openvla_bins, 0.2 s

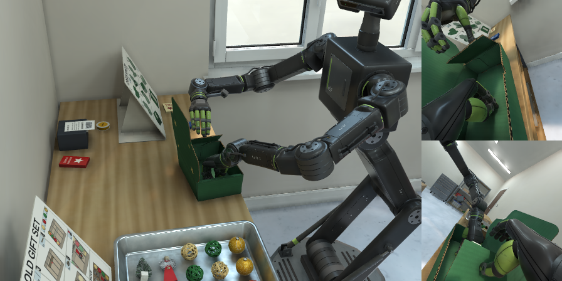R -19 -26 1708, 4 99 -15, 8 -16 -98, 63, tips 15 8 125, 21 85 125, 4 86 125, -13 86 122, -28 88 110. L 23 141 1688, -6 83 55, 63 46 -63, 0, tips 13 -52 120, 21 -47 124, 2 -48 123, -13 -50 121, -28 -53 110. Base. Camera 1791, 2 -86 -51

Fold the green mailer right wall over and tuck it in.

131 135 125 132 124 127 165 128 127 128 128 128 128 128 128 128 128 128 128 128 128 128 128 128 128 128 128 128 0 127 131 131 128 127 129 128 127 128 128 128 128 128 128 128 128 128 128
